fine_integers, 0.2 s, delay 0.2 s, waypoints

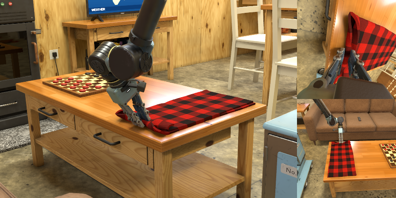R 306 -705 481, -50 -1 -87, -87 -1 50, 20. Camera 1083 277 903, -62 -74 -27, -76 65 -3
30626,-70451,48111,19420,-19089,-5061,1964

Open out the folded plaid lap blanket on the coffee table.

32142,-70374,51588,19454,-19110,-5046,2982
